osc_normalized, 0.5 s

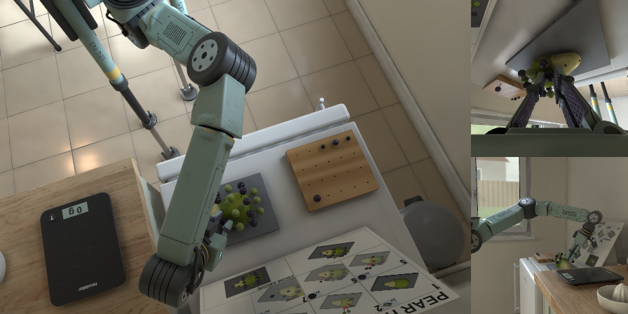R 730 -134 932, -23 47 -85, -84 -53 -7, 16. Base. Camera 861 -132 1699, -30 14 -94, 59 81 -6

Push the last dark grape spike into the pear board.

[0.005, 0.001, 0.006, -0.006, -0.002, -0.001, 0.49, 0.000, 0.000, 0.000]
